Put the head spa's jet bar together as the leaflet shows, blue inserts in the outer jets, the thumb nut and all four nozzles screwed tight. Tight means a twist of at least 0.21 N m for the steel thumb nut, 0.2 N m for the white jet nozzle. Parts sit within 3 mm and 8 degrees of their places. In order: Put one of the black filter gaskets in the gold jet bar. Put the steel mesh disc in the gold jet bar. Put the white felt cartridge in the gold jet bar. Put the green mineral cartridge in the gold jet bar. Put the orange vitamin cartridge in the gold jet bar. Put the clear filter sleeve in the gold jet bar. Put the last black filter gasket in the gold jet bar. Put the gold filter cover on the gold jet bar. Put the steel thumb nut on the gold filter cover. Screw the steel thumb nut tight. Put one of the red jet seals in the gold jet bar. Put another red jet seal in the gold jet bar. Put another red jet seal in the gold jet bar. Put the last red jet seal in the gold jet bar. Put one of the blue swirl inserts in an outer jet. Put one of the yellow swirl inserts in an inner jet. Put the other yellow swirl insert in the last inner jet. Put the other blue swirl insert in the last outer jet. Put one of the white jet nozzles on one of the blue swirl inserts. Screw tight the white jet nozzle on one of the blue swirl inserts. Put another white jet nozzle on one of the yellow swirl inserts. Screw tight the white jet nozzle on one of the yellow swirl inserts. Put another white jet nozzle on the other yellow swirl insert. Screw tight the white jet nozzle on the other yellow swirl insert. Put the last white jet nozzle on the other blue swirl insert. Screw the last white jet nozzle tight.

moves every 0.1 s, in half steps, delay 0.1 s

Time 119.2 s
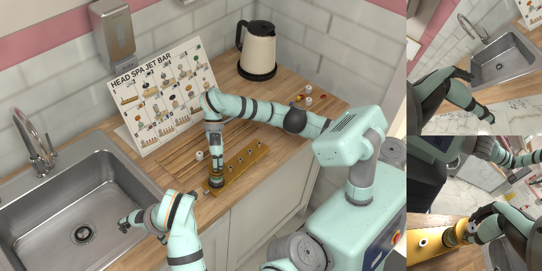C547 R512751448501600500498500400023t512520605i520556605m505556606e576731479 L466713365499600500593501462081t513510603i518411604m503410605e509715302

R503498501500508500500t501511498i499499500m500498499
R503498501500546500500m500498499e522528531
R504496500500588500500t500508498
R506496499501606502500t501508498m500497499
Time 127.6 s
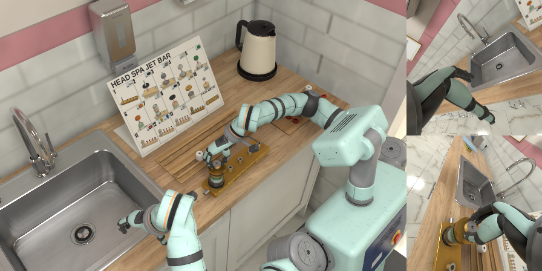C547 R512751448501600499400501494021t513523604i520556605m505557605e590729495 L466713365499600500593501462081t513510603i518411604m503410605e509715302

R503496498500610500500
R503498498503610501500
R503498501503610501500
R503498501502608499500
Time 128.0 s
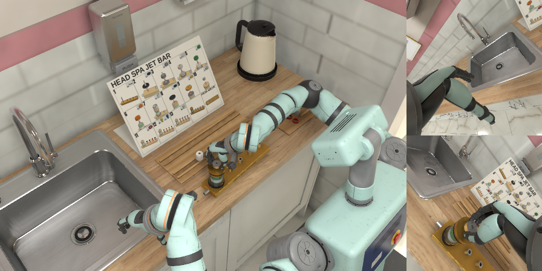C547 R511751448500600499429501570020t513523604i520556605m505556605e585709485 L466713365499600500593501462081t513510603i518411604m503410605e509715302

R504496500502602499500t501509498i499495499m500495498
R504494500503564501500t500503500i500498500m500498500
R505494502501514502500t499500500i500501500m500501500
R505496502500458500500t500499500i500501500m500501500e508530546
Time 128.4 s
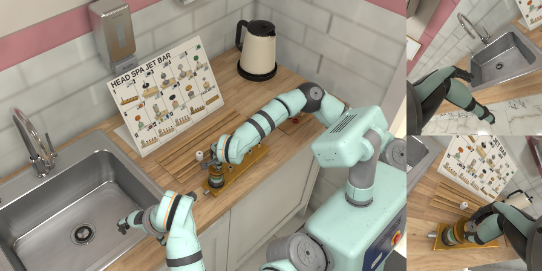C547 R511751448499600499477500597022t513522605i520557605m505557605e580696467 L466713365499600500593501462081t513510603i518411604m503410605e509715302

R504498500500414500500t500498500i500502500m500502500
R503498501500396500500t500497500i500502500m500503500
R502496499500392500500t500496500i500503500m500504500
R502496499501390502500
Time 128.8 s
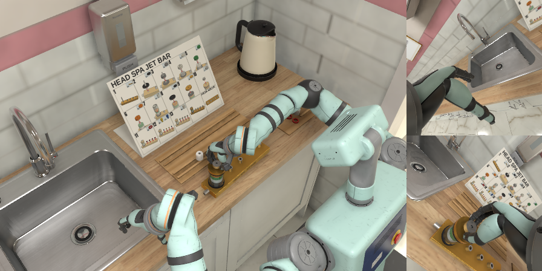C547 R512751448501600499418501557028t513520604i520560605m505560605e585711486 L466713366499600500593501462081t513510603i518411604m503410605e509715302

R502498499499390503500t500497500i500501500
R504498503498392501500
R506498503500392500500e509584516
R504498503498392501500
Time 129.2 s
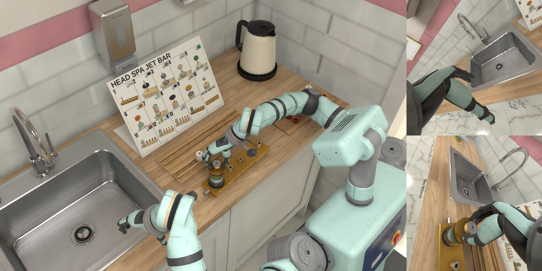C547 R512751448501600500401501488032t513517604i520562605m505562605e590726494 L466713365499600501593501462081t513510603i518411604m503410605e509715302

R503498501498392501500
R502498499500392500500i500501500
R503498498500392500500
R504498500500392500500
